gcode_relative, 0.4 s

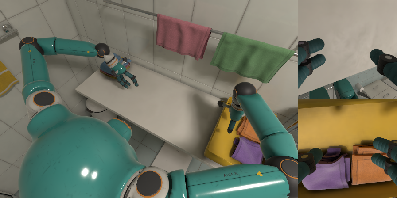R 527 -359 956, 8 -15 -98, 100 6 8, 65, tips 0 -42 145, 12 41 146, -12 40 146. L 439 181 976, 15 -54 -83, 5 -83 55, 59, tips 0 39 145, 12 -38 147, -12 -37 147. Base. Camera -11 -280 1667, 48 37 -79, 58 -81 -2

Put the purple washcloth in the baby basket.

T1 G91 G1 X6.7 Y-8.3 Z0.2 A1.9 B-0.2 C-9.4 S56.3
T1 M100 (thumb) 0.0 4.8 0.0
T1 M100 (index) 0.0 -4.2 0.0
T1 M100 (middle) 0.0 -3.9 0.0
T2 G91 G1 X0.0 Y0.0 Z0.0 A0.0 B0.0 C0.0 S60.0
